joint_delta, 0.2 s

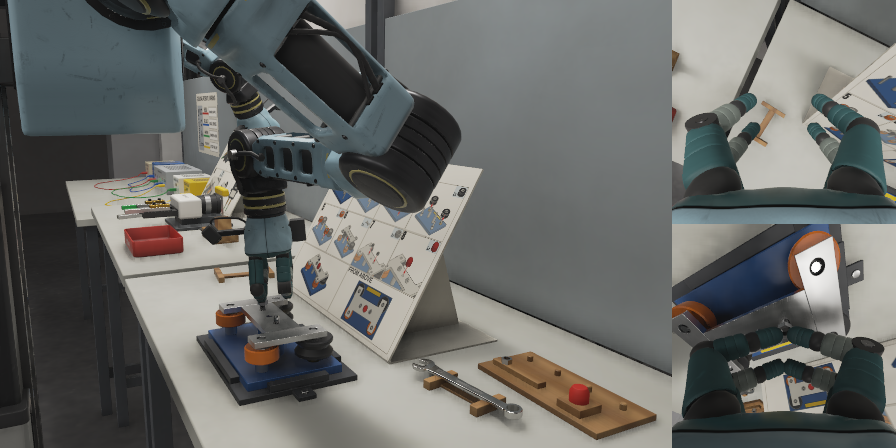R joints 53 8 -98 107 -133 92 -146, 262 53 72, 8 -3 -100, 38 92 0, 3, tips 19 -8 109, 19 11 110, -19 6 108, -19 -7 108. L joints 24 111 -46 134 -120 50 -16, 397 429 224, 42 20 -88, 42 -91 0, 56, tips 19 36 131, 19 -36 131, -19 -36 131, -19 36 131. Torso joints 842. Base. Camera -11 -735 353, 42 89 -19, 90 -43 0

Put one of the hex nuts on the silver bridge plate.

R497501495496496493499497t500503498i500495497m500498499r500502499 Lt500500500i500500500m500500500r500500500 B500500500
